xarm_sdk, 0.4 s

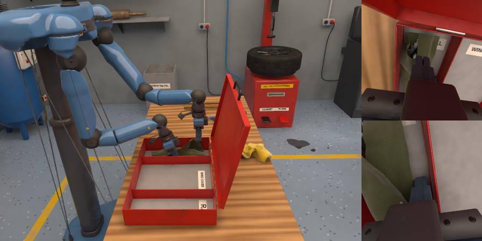R 465 -122 22, 34 -7 -94, 0 -100 7, 0. L 576 -62 108, 0 -5 -100, 0 -100 5, 1. Base. Camera 547 -1280 834, -4 89 -45, 100 3 -4
right.set_servo_cartesian([465.1, -121.7, 22.3, 175.7, -19.9, 1.4])
right.set_gripper_position(0)
left.set_servo_cartesian([576.1, -62.2, 108.0, 176.9, 0.1, -0.2])
left.set_gripper_position(11)
base.move(0.0, 0.0, 0.0)

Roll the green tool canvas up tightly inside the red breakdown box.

right.set_servo_cartesian([464.8, -109.0, 22.5, 178.0, -19.9, 0.7])
right.set_gripper_position(3)
left.set_servo_cartesian([576.2, -62.0, 107.9, 176.9, 0.1, -0.2])
left.set_gripper_position(0)
